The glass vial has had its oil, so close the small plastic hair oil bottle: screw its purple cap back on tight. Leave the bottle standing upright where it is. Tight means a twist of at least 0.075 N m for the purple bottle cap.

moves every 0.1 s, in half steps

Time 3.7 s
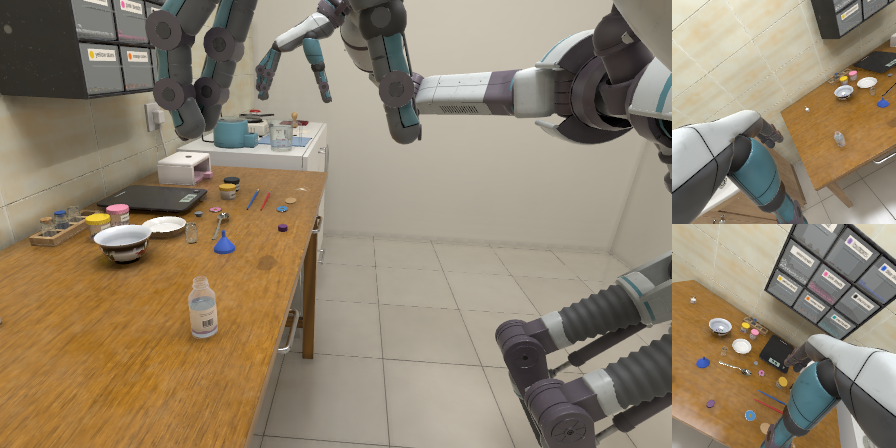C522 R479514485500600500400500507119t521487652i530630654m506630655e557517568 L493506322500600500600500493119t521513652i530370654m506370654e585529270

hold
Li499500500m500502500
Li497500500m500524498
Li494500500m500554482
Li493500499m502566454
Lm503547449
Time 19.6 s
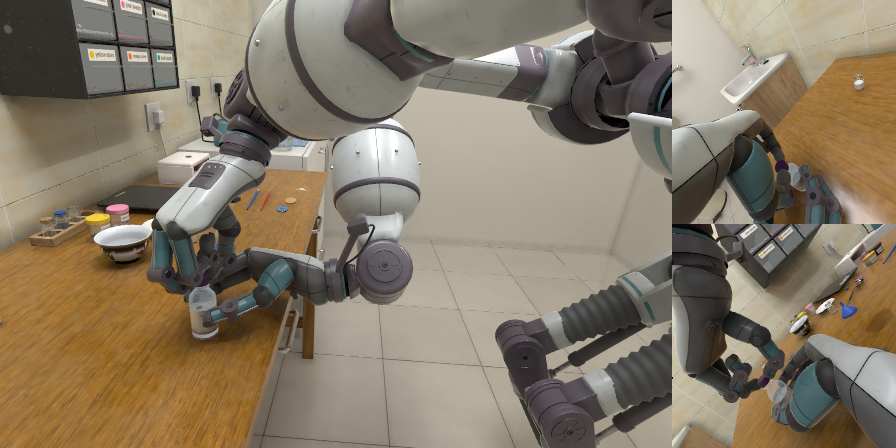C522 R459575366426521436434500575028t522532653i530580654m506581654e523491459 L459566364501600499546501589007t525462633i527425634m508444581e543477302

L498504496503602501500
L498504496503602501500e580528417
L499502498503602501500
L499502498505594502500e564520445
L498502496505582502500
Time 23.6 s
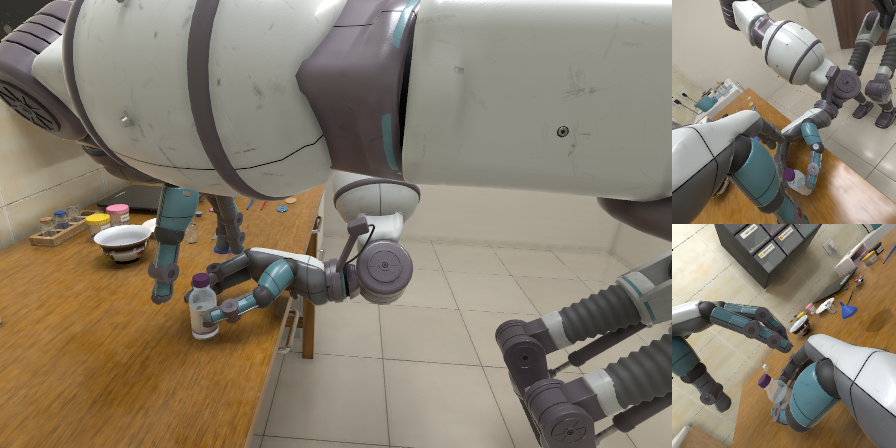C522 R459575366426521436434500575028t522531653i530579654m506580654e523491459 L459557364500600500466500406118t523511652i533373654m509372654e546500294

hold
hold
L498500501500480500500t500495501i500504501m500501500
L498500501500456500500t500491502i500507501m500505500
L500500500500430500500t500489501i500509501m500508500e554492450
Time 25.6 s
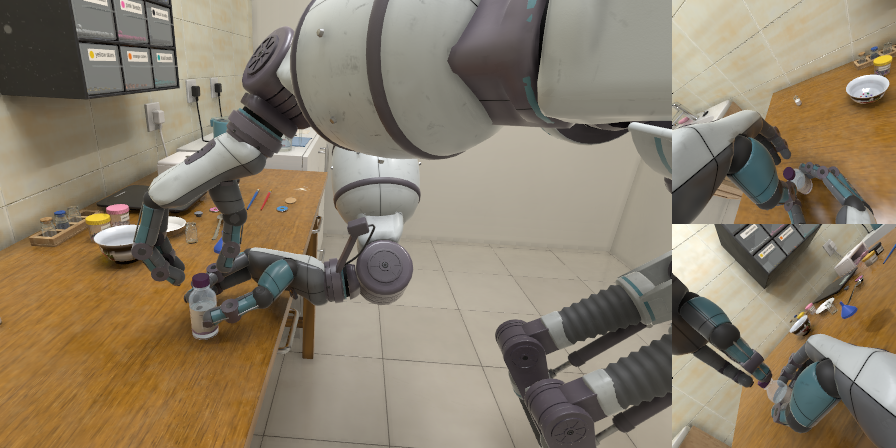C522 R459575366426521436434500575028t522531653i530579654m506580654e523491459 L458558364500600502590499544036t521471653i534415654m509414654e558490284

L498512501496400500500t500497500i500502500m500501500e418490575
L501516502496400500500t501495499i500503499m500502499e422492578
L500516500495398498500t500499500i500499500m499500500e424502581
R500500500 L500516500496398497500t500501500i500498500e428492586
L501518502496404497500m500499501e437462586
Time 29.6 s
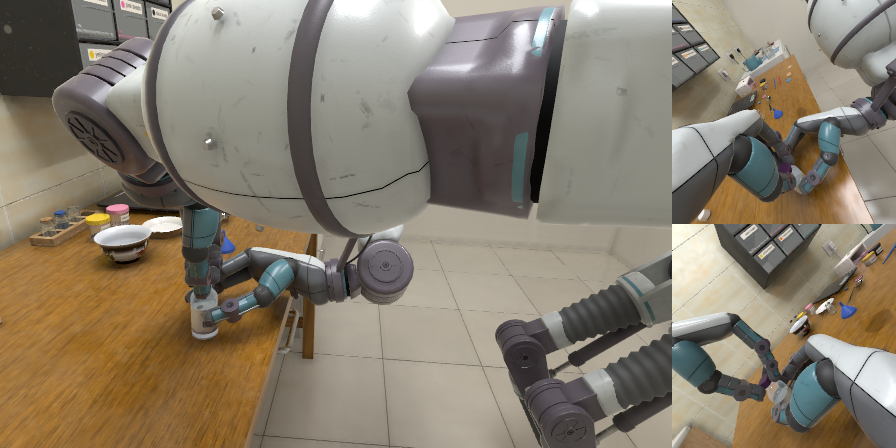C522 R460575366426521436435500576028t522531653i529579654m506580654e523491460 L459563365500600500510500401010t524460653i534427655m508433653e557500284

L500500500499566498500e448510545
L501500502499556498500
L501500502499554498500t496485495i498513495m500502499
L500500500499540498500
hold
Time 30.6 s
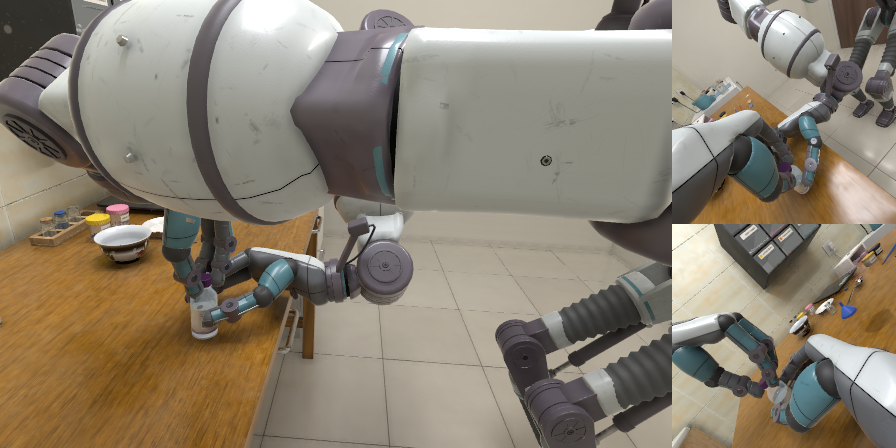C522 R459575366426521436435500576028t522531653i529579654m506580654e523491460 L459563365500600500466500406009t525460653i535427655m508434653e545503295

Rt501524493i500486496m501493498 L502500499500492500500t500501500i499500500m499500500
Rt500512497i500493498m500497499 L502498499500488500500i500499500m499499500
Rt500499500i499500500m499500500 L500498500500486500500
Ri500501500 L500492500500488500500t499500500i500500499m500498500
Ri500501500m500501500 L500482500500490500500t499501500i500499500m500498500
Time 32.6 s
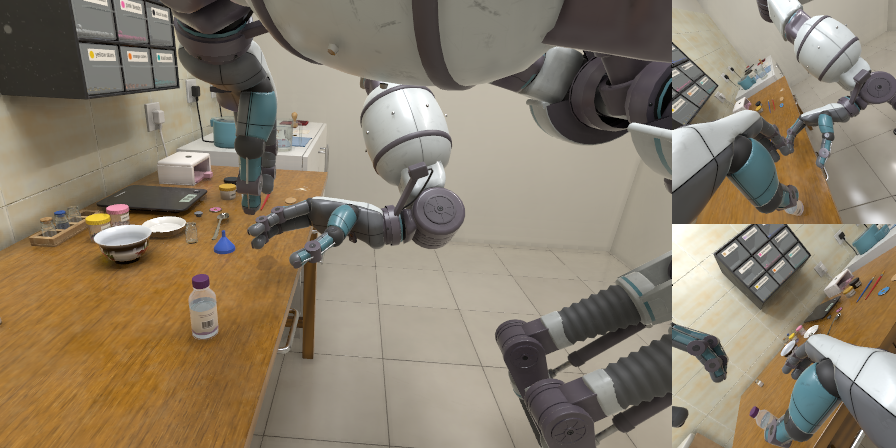C522 R481560386426521436434500575085t521505653i530610654m506611654e523476477 L476533366500600499509499400051t522478653i534406655m509407654e566491278

hold
hold
hold
hold
R500500500
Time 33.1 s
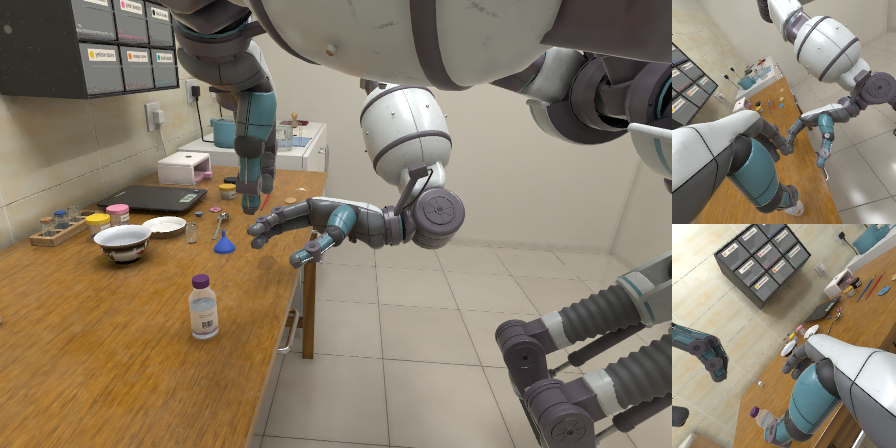C522 R481560385426521436434500575085t521505653i530610654m506611654e523476477 L476533366500600500509500400051t522478653i534406655m509407654e566491278

hold
hold
hold
hold
hold
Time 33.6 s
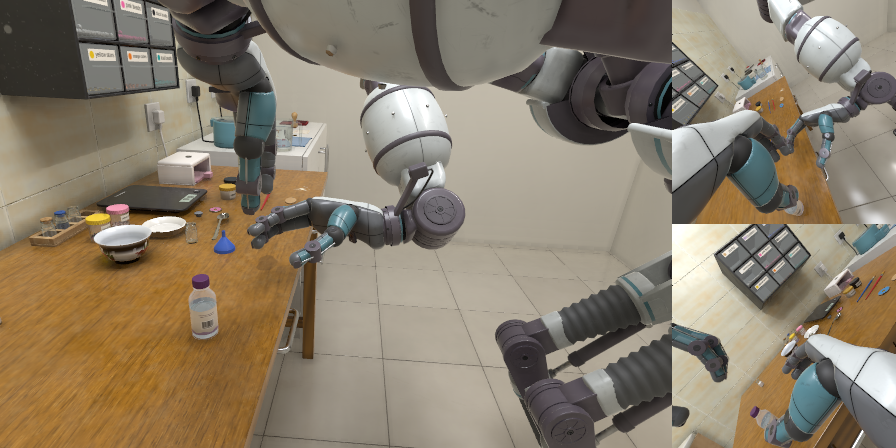C522 R481560385426521436434500575085t521505653i530610654m506611654e523476477 L476533366500600500509500400051t522478653i534406655m509407654e566491278

done
